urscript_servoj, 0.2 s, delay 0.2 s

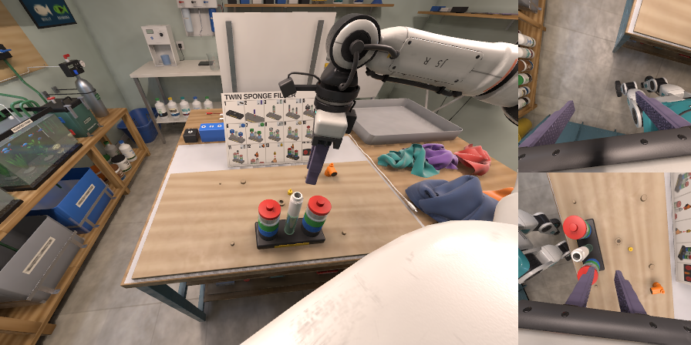R joints 120 71 -102 123 -73 98 6, 353 -303 1074, 0 1 -100, 72 -69 0, 42. L joints 28 101 9 137 -54 106 -130, 231 335 1129, 0 0 -100, 0 -100 0, 128. Torso joints 402. Base. Head -29 44. Camera 142 -39 1375, 63 -34 -70, -48 -88 0
servoj([2.0903, 1.2332, -1.7761, 2.1415, -1.2688, 1.7149, 0.1029]) # right
rq_move(171) # right
servoj([0.4850, 1.7712, 0.1634, 2.3939, -0.9471, 1.8539, -2.2613]) # left
rq_move(0) # left
set_torso([0.402])
set_base([0.000, 0.000, 0.0000])
set_head([-0.5006, 0.7695])

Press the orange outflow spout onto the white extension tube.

servoj([2.0222, 1.3169, -1.8161, 2.0232, -1.3906, 1.6956, 0.1881]) # right
set_base([0.000, 0.000, 0.0001])
